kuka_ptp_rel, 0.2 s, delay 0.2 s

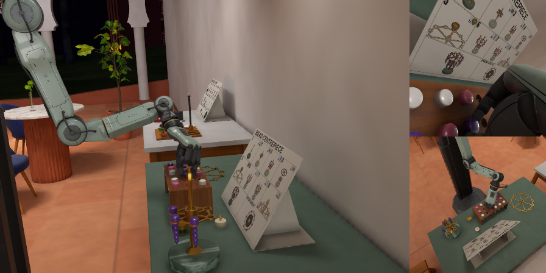R joints -8 9 96 -40 -92 42, 568 -65 137, -20 -23 -95, 70 -72 2, 8, tips 19 37 148, 21 75 149, 8 54 78, -14 51 70. Torso joints 730. Camera 400 -1418 594, 17 96 -23, 98 -19 -5

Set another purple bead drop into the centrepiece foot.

PTP_REL {A1 -0.03, A2 0.35, A3 2.59, A4 -0.11, A5 -2.23, A6 -1.87}
GRIP(0.0)
SET_thumb({thumb_x 0.2, thumb_y -2.4, thumb_z 1.0})
SET_index({index_x -0.4, index_y 1.1, index_z 0.8})
